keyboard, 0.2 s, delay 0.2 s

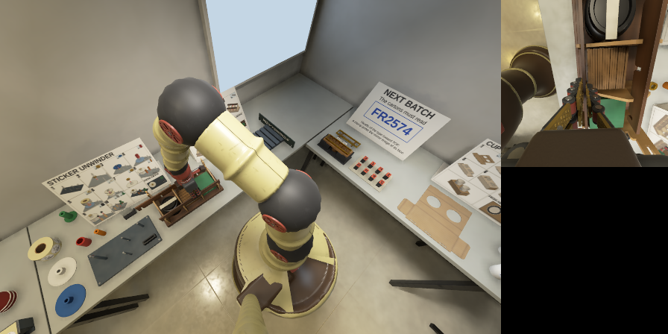R -269 856 357, 0 100 0, -62 0 79, 5. Camera 977, 0 86 51, 100 0 0

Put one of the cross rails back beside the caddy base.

> x5
